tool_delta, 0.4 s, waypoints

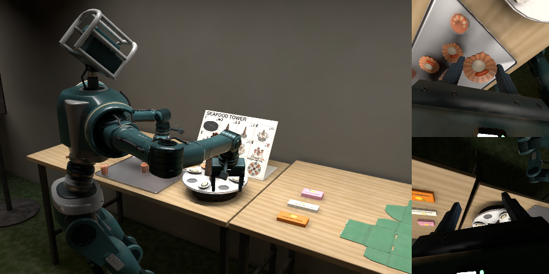R 76 597 1205, 0 95 32, -100 0 -1, 82. L -195 671 1662, 0 100 0, -5 0 -100, 61. Base. Camera 1543, 0 32 95, 100 0 0

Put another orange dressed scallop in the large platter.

R500500500500500500500 L612599500500500526497 B500500500
